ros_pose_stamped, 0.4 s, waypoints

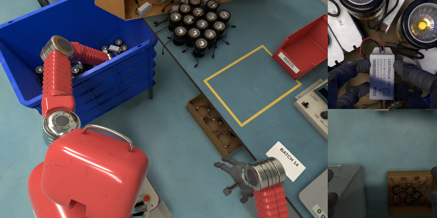R 516 -190 484, 0 0 -100, 0 100 0, 126, tips 18 -74 147, 18 74 147, -18 74 147, -18 -74 147. L 468 616 67, 20 7 -98, 34 -94 0, 27, tips 18 21 146, 18 -22 146, -18 -22 146, -18 21 146. Camera 258 -73 1285, 23 28 -93, 83 -56 4
right_pose: {position: {x: 0.5165, y: -0.1901, z: 0.4842}, orientation: {x: 0.000, y: -1.000, z: -0.001, w: 0.002}}
right_gripper: {position: 0.1261}
right_thumb: {thumb_x: 0.0184, thumb_y: -0.0738, thumb_z: 0.1467}
right_index: {index_x: 0.0184, index_y: 0.0737, index_z: 0.1467}
right_middle: {middle_x: -0.0184, middle_y: 0.0737, middle_z: 0.1467}
right_ring: {ring_x: -0.0184, ring_y: -0.0737, ring_z: 0.1467}
left_pose: {position: {x: 0.4675, y: 0.6159, z: 0.0668}, orientation: {x: -0.980, y: -0.169, z: -0.103, w: 0.016}}
left_gripper: {position: 0.0267}
left_thumb: {thumb_x: 0.0184, thumb_y: 0.0206, thumb_z: 0.1463}
left_index: {index_x: 0.0184, index_y: -0.0221, index_z: 0.1463}
left_middle: {middle_x: -0.0184, middle_y: -0.0219, middle_z: 0.1463}
left_ring: {ring_x: -0.0184, ring_y: 0.0209, ring_z: 0.1461}

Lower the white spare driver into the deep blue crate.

right_pose: {position: {x: 0.5163, y: -0.1902, z: 0.4841}, orientation: {x: 0.000, y: -1.000, z: 0.000, w: 0.003}}
left_pose: {position: {x: 0.4676, y: 0.6157, z: 0.0552}, orientation: {x: -0.980, y: -0.169, z: -0.104, w: 0.017}}
left_gripper: {position: 0.0122}
left_thumb: {thumb_x: 0.0184, thumb_y: -0.0012, thumb_z: 0.1375}
left_index: {index_x: 0.0184, index_y: 0.0087, index_z: 0.1326}
left_middle: {middle_x: -0.0184, middle_y: 0.0088, middle_z: 0.1326}
left_ring: {ring_x: -0.0184, ring_y: -0.0080, ring_z: 0.1326}
